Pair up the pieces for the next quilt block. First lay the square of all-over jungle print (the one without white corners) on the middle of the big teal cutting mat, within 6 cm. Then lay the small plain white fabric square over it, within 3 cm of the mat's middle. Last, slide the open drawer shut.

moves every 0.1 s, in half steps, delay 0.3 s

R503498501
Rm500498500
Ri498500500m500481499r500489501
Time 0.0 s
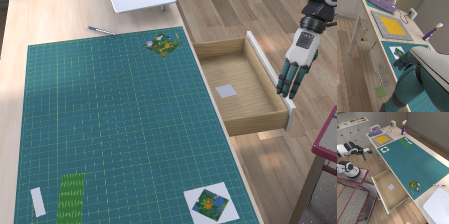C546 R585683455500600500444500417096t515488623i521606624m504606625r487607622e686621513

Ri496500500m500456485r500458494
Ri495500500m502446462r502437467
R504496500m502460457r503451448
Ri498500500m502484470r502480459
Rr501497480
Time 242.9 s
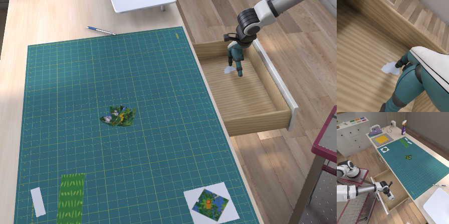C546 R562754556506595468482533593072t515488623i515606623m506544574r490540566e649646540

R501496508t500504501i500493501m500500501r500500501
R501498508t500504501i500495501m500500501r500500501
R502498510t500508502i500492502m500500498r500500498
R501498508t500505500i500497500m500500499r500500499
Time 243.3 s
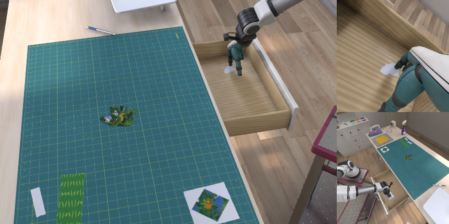C546 R562754557506595468482533593066t515492624i515602625m506544574r490540565e649647541

R501496508
R501496508i500500499m500500501r500500501
R501498508498500501500t500502499i500498499m500500501
R501498508t500504500i500496500
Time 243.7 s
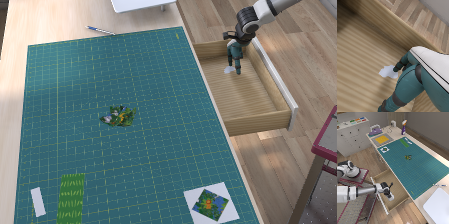C546 R561754559506595468482533593055t515499625i515593626m506544573r490540565e649647541

R500496511t500505500i500496498
R500496511t500505497i500495494
R502496510t500505495i500495492
R503498507t500504493i500496493
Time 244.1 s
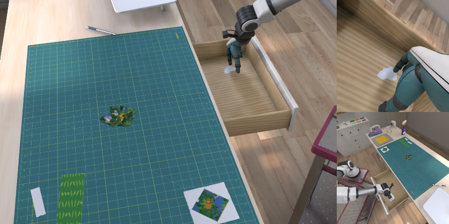C546 R561754561506594467482533593051t515501624i515591625m506544574r490540566e649648542

R501498508t500503494i500496492
R500498511t500505491i500496493
R502496510t500504496i500499500
R501496508t500506498i500496500m500500498r500500499
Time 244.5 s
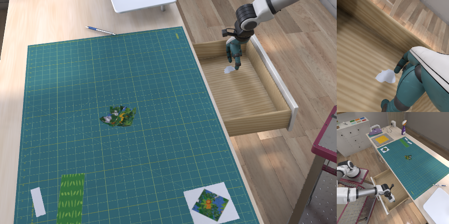C546 R561754563506594467482533593041t515508618i516584617m506544574r490540566e649649542

R501496508t501505494i501496495m500500501r500500501
R499500509497500499500t500503494m500500501r500500501
R499502509t501505495i500498496m500500501
R499504509t500503498i500495499
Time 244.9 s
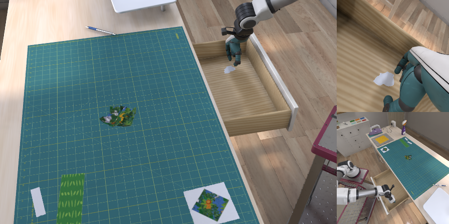C546 R561754565506594467482533593032t516514613i516579613m506544573r490540565e649650542

R501506508t500504499i500495500
R502508510t500504500i500495501
R500512511t501503500
R502514510t501502500i500498500
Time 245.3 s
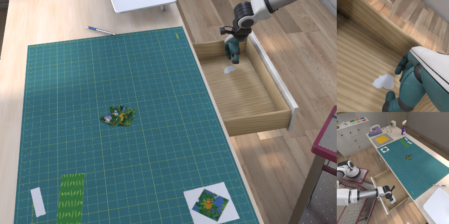C546 R560755567506594466482535592024t516519606i516574607m506544575r490540566e648651543

R501512508
R501510508t500499500i501498499r500500499
R500510506t500502499i501496498m500500498r500500498
R500510504t500501500i500499500m500500499r500500499
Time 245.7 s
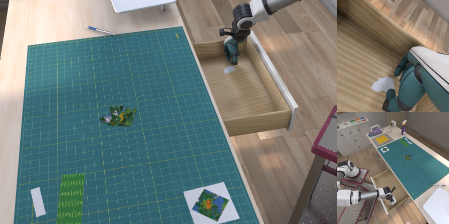C546 R560758569506594466482535592019t517523606i517570608m506544575r490540566e647654544

R501508502t500501500i499502501m500500501r500500501
R502504499498500501500m500500501r500500501
R504502499i500501500
hold
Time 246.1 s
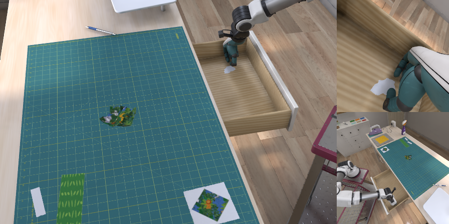C546 R559761570506594466482535592016t517524606i517568607m506543573r490540565e646656545

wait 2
R502500499
R501504497
R502506495
R502506495
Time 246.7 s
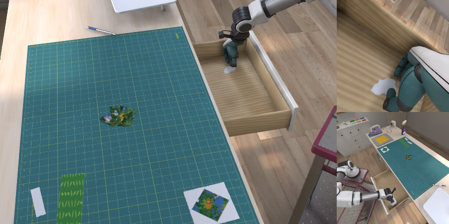C546 R559761570506594465482535592017t517524606i517569608m506543574r490540566e647657546

R504504492
R505506490
R506506487
R506506487
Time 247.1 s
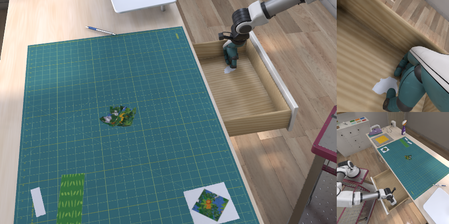C546 R559763569506594466482535592017t517524606i517569607m506543574r490540566e646657546

R507506485i500499501
R507506485
R505506485
R506506487
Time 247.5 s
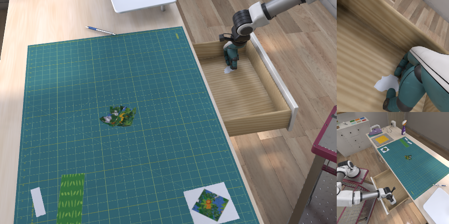C546 R560763568506594467482534592018t517524606i517570607m506543574r490540566e646656545

Ri500498501
hold
hold
R503502497
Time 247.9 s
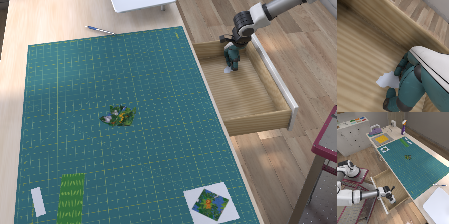C546 R560763566506594467482534592018t517524606i517570608m506543574r490540566e646655545

R503500497
R501496497
R502494499
R502494499
R503492501i500501499
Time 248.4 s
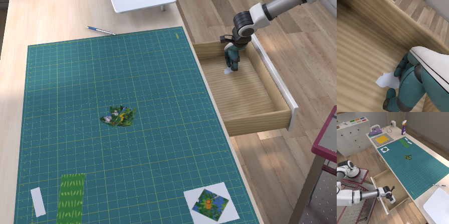C546 R560763565506594466482534592017t517524606i517569608m506543574r490540566e647655545

hold
hold
hold
R502496499
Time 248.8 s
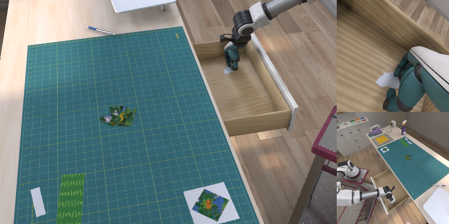C546 R560762565506594465482535592017t517524606i517569608m506543574r490540566e647655545

hold
R502496499
R502494499
R502492499501492502500
R503492501501482504500
R503492501504474505500
R502492499505470507500
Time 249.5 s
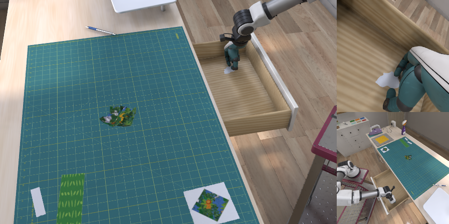C546 R560761565506594465482535592017t517524606i517570608m506543574r490540566e647655545

R502492499503466507500
R504492499504464509500
R502492499505466509500
R502490499505466507500
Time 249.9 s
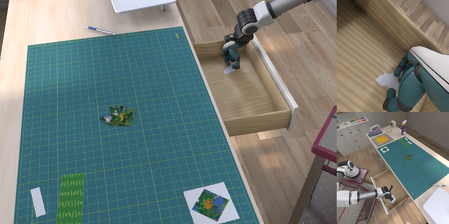C546 R560760565509595469462532587017t517524606i517570608m506543574r490540566e650655545

R502492499503466507500
R502492499504466509500
R502492499504466509500
R502492499505464507500
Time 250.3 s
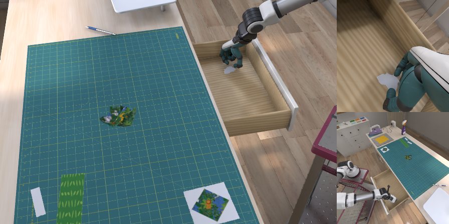C546 R560759565512596475439527575017t517524606i517570608m506543574r490540566e656656546

R502492499505466507500
R502492499503466507500
R504492499503466507500
R502492499504466509500
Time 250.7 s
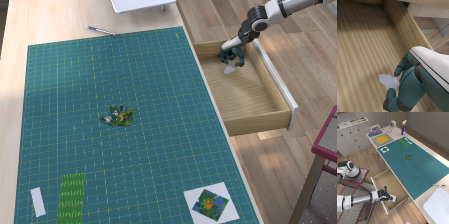C546 R560758565512598481421521557017t517524606i517570608m506543574r490540566e662660547

R502492499504466509500e522530507
R502492499503464507500e515520505
R502492499505466507500e510516503
R501492502505466507500e508518505
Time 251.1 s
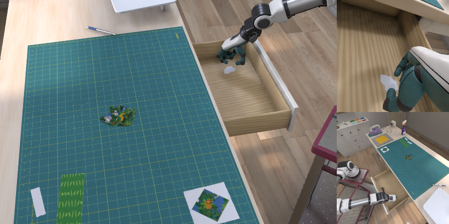C546 R560757565510599487408514536017t517524606i517570608m506543574r490540566e668665548

R500492500503464507500e508522505
R502494499503466507500e507524506
R503494501503466507500e507526506
R501492502505466507500e504526505
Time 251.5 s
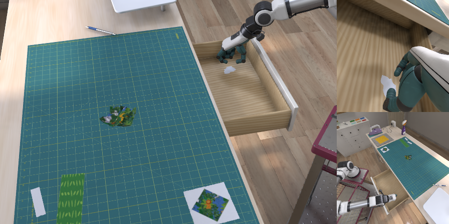C546 R560755565508599493401509511017t517524606i517570608m506543574r490540566e671669549

R501494502505466507500e500524506
R501498502503470507500e496518506
R501500502502474506500e493510503
R503502501501478504500e491504504
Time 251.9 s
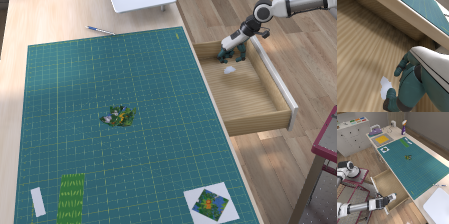C546 R559755566504600497401504486017t517524606i517570608m506543574r490540566e673674550

R503500501501484504500e492502501
R502500499501490504500e494500502
R502498499501494502500
hold
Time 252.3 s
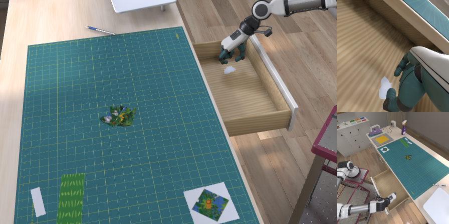C546 R559755566500600499405500468017t517524606i517570608m506543574r490540566e672676551

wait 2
Rt500500501i500501502
Rt501495509i499508511m499501510r500499505
Rt501483517i500522517m498513534r499502526
Rt500474516i502527513m498541547r498528550
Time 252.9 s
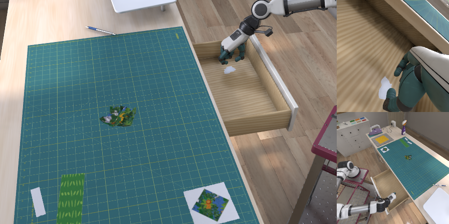C546 R559755566499600500407499464017t517524606i517570608m506543574r490540566e671677551

Rt497471507i504522505m499554537r498556548
Rt499482500i504510500m500542515r499555526
Rt499492499i503503500r500534505
Rt499496499i501504499m500512499r500514498
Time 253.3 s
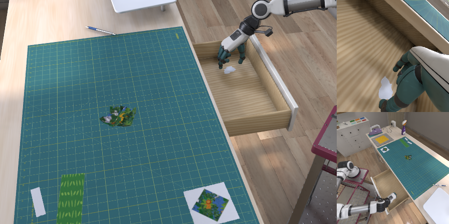C546 R559755566499600500407499464066t517502625i517597625m504569619r489553609e671677551

Rr500510498
hold
Rt500502501i500498501m500499500r500501500
hold
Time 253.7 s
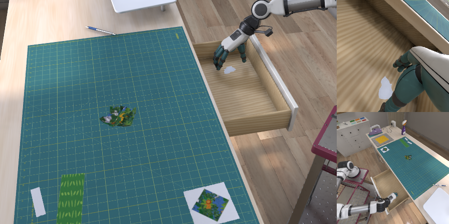C546 R559755566499600500407499464096t515488623i521605625m504603625r488601622e671677551

hold
hold
Rt500504501i500497501m500499500r500497500
Rt500509502i500495501m500498500
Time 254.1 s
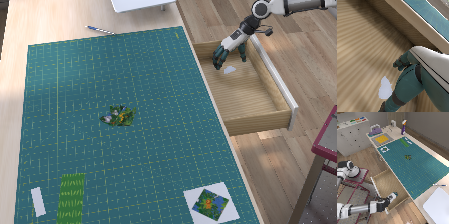C546 R559755566499600500407499464096t515490624i521604625m504604625r488604622e671677551

Rt500503501i500499500m500499500
Rt500505501i500498500m500498500
Rt500498500i500501500m500499500r499497500
Rt500501500i500498501m500498500
Rt500499499i500498500m500496500r500498500
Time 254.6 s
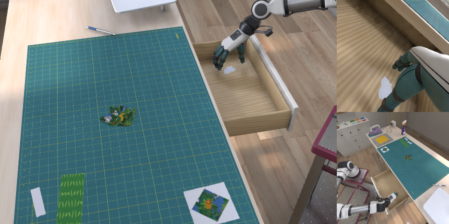C546 R559755566499600500407499464090t515496625i521599626m504603625r488601622e671677551

Rt500501500i500499500m500499500
Rt500505501i500497500m500498500
Rt500499500i500502500
Rt500503500i500499500m500498500
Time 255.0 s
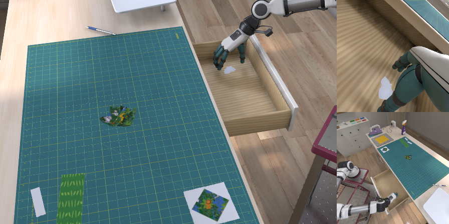C546 R559755566499600500407499464087t515497625i521598626m504600625r487599622e671677551

Rt500506500i500497500m500497500
Rt500509501i500495501m500497500
Rt500496499i500503499m499500500
Rt500499499i500501499m500498500r500497500
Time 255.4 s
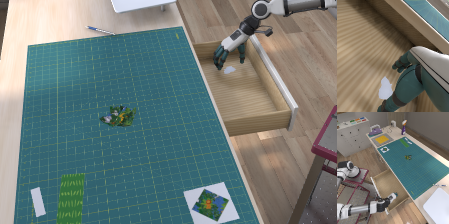C546 R559755566499600500407499464085t515498625i521598626m504598625r488599622e671677551

Rt499495499m500499500
Rt500497499i500502499
Rt500503500i500499500m500498500
Rt500502500i500496500m500497500r500496500
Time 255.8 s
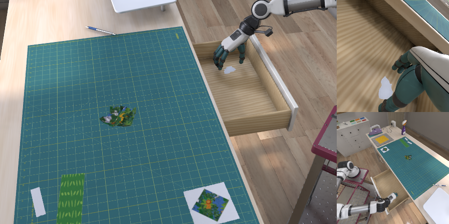C546 R559755566499600500407499464080t515501625i521597626m504596625r488598622e671677551

R502498499e493490498
R502500499t500501500i500499500m500499500
Rt500506500i500498500m500498500
Rt500499500i501500500m500499500r500497500
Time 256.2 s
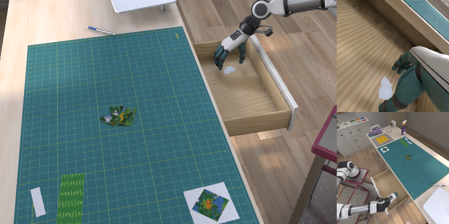C546 R559755566499600500407499464076t515502625i521594626m504593625r488594622e671677551

R502498499t500503500i500497500m500498500e493488498
R502500499i500496500m500495500r500496500e490484497
R503500501t500502499i500496500r500497500e490486497
R503502501t500502499i500496500m500495500r500495500
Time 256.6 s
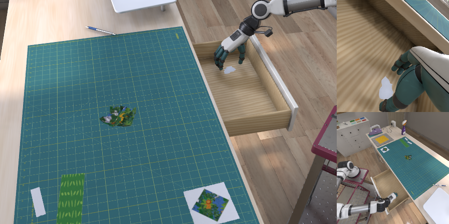C546 R559756566499600500407499464073t515504625i521592626m504591625r488591622e671675551

R503502501t500503500i500496500m500496500
R502502499t500505500i500496500m500495500r500495500
R502502499t500505500i500496500m500495500r500496500
R502504499t500504500i500495500m500495500r500495500
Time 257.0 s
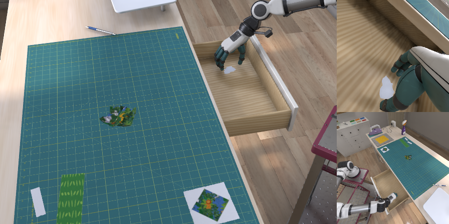C546 R559757566499600500407499464064t515507624i521587626m504585625r488586622e669672550

Rt500504500i500495500m500496500r500496500
R501502502t500504500i500495500m500495500r500495500
R500502500t500504500i500495500m500496500r500496500
R502504499t500504500i500495500m500495500r500495500
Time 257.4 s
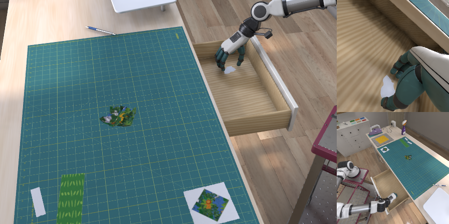C546 R559758566499600500407499464053t515513624i521581626m504579625r488580622e669673551

R502504499t500504500i500495500m500496500r500496500
R502504499t500504500i500494500m500495500r500495500
R502504499t500504500i500494500m500496500r500496500
R502504499t500504500i500495500m500496500r500496500
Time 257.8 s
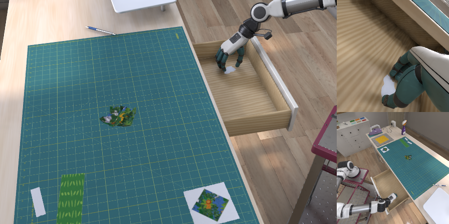C546 R559759566499600500407499464042t515517624i521575626m504574625r488574622e669674551

R503504501t500504500
R503504501t500504500
Ri500498500r500493500
Rt500507499i500495499m500498500
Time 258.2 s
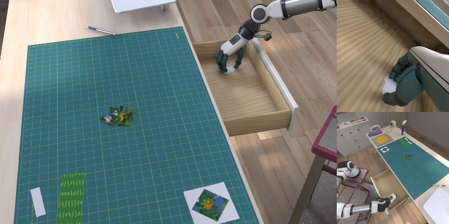C546 R559760566499600500407499464031t515522624i521568626m504568625r488569622e669675551

Rt500512497i500492498m500496499r500494500
R502502499500500500500
Rt500506499r500498500
Rt500499501i500500501
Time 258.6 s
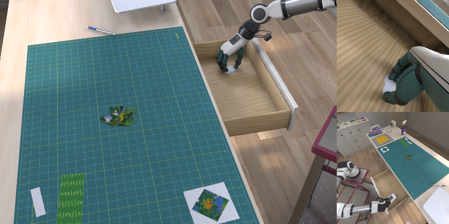C546 R559760566500600500407500464026t516525624i521564625m504567625r488563622e668675551

Rt499492503i500507502m500504502r500507500
Rt499492502i500508502m500505502
Rt499492502i500509501
Rt499493501i501507501
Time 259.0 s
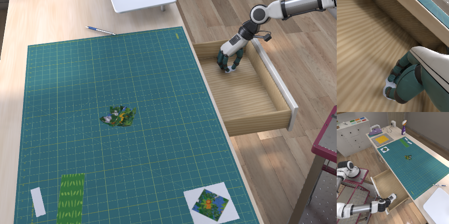C546 R559761566500600500407500464014t516533623i521560624m504564624r488560622e668675551

R502498499t499493501
Rm499502500
hold
Rt500497500
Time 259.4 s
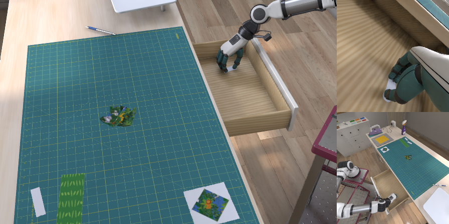C546 R559760566500600500407500464025t515528624i521568625m504567625r488568622e668675551

Ri500501500m500499500
R503498501
Rt501499500
R502504499i499500500
R504508499499500503500t501500501e498502501
R504510499t501501501i499499500
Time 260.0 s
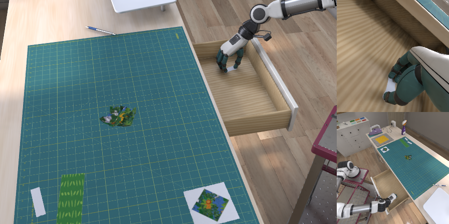C546 R559760566500600500407500464030t515523624i521569626m503568625r488568622e668675551

hold
Rt501501500i500498500
Rt501502500
Ri501499500
hold
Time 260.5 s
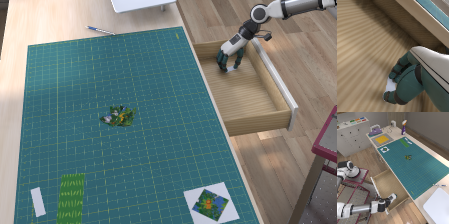C546 R559760566499600500407499464029t515524625i520568626m503568625r488568622e668674551

Rt501503500
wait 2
Rt501504500
R501508497t501504499
Ri500500499
R502508499t501505499
hold
Ri500500501
Rt501505500
R501506497m501499500
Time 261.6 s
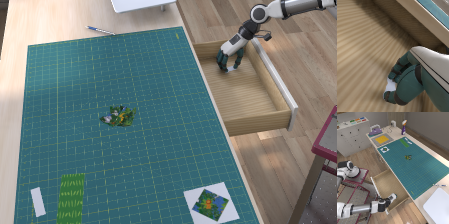C546 R559760566500600500407500464027t515525624i521567625m504568625r488568622e668673551

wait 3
Ri499501499m500501500
hold
hold
R502506495499498503500t502504499
R503506490499494503500i501500501
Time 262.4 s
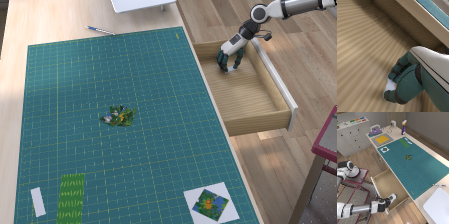C546 R559760566499600500407499464026t515526625i521567625m504567625r488568622e668674551

R503506486499490503500
R506506481499486503500t502502500e499508503
R510504475499480503500t502500500m499500500e496498500
R513506472500476500500
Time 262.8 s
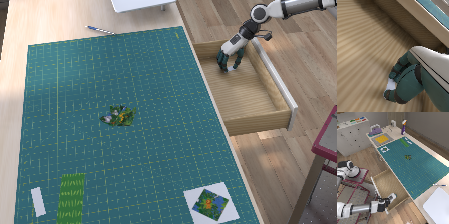C546 R559760566499600500407499463025t515528624i521568625m504568625r488568622e668674551

R514506469500474500500t502498501e496506501
R516506468498474501500t501497501i500501500e494500500
R518506468498472501500t502496501e492500501
R519506465499470498500t503496501e492500501
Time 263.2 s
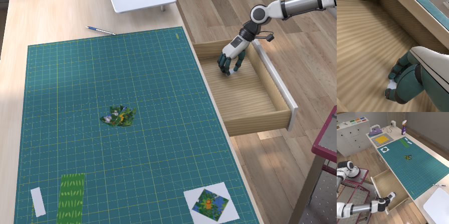C546 R560760561498600500413498450022t515530623i521567625m504568625r488568622e668674551

R516506464499470498500t504496501e487494500
R516506464498472501500t505496501e489498500
R519506465498472501500t506497501m501500500
R519508465498470501500
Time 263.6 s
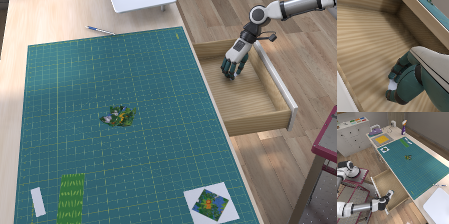C546 R563760555499600500425499434024t513528624i521567625m503568625r488568622e667673551

R519508465498470501500t507499501
R521508464497472499500t508501501e492502501
R521508464497472499500t508503500e484488497
R521508464496470501500t509505500e485492499
